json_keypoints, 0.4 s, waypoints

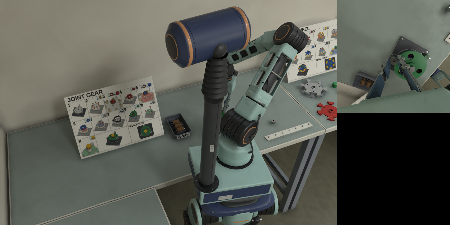R 431 -77 109, 1 -1 -100, -59 -81 0, 24. Base. Camera -778 364 1224, 73 -10 -67, -16 -99 -2
{"arm": {"points": [430.3, -76.4, 228.9, 444.5, -59.4, 108.9, 418.5, -94.8, 108.9]}, "base": [0.0, 0.0, 0.000]}

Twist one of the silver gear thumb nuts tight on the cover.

{"arm": {"points": [429.8, -76.9, 229.0, 442.8, -67.8, 109.0, 418.9, -87.8, 108.9]}}
